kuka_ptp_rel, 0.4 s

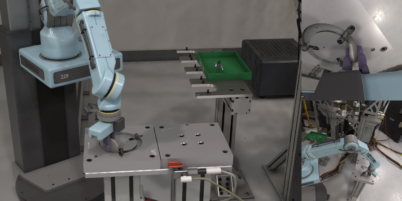R joints 15 63 2 75 -16 50 -50, 669 -144 779, 0 0 -100, 42 -91 0, 12. Torso joints 518. Base. Camera 1778 -792 1508, -74 53 -42, 58 81 0

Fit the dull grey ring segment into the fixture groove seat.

PTP_REL {A1 -0.01, A2 0.53, A3 0.00, A4 -0.30, A5 0.04, A6 -0.25, A7 0.09}
GRIP(0.0)
